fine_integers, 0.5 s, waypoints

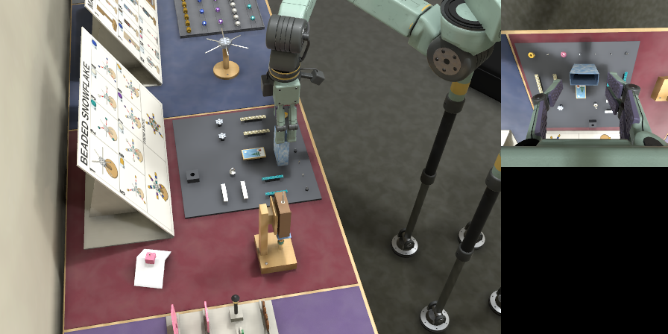R 638 46 114, 0 0 -100, 2 100 0, 74. Base. Camera 878 1019 1110, -11 -65 -75, -98 17 0
63825,4600,11389,-353,-31396,-51,7413,0,0,0

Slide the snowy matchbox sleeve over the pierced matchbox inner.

63814,4518,8754,-393,-31404,-45,7413,-8,16,4
